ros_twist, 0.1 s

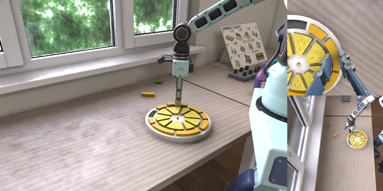R 341 -349 53, 0 0 -100, 21 -98 0, 19. Base. Camera 192 501 466, 31 -85 -42, -94 -34 0

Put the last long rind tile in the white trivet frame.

twist: {linear: {x: 0.000, y: 0.000, z: 0.000}, angular: {x: 0.00, y: 0.00, z: 0.00}}
gripper: {position: 0.035}
cmd_vel: {linear: {x: 0.000, y: 0.000}, angular: {z: 0.00}}
